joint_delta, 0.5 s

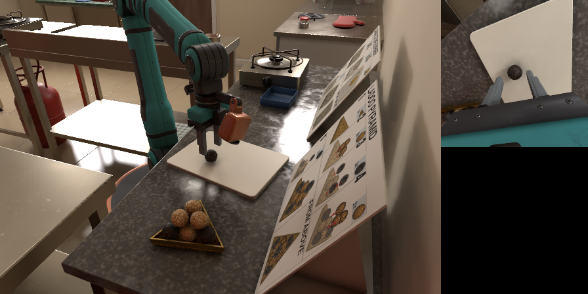R joints -15 -23 126 0 77 -21, 407 96 64, 0 0 -100, -59 80 0, 50. Camera 1147 -57 528, -82 20 -53, 25 97 -2

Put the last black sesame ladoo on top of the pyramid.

R499503526502472501500
